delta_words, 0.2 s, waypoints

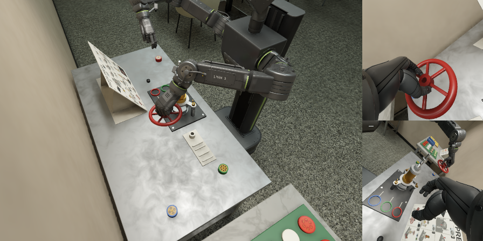R -148 594 936, 0 100 0, 39 0 -92, 45, tips 13 10 104, 20 68 106, 5 68 105, -8 34 55, -17 33 50. L -63 625 508, 0 100 0, 84 0 54, 15, tips 12 -20 104, 12 -57 104, 5 -38 53, -9 -36 47, -18 -35 42. Base. Camera 916, 0 80 60, 100 0 0

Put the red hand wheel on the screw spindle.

R away 1 cw 1 open 1t500499500i500500500l500500500 L right 11 up 35 away 41 cw 7 close 15t503469488i506529487m500500500r501501501l501501501 B500500500
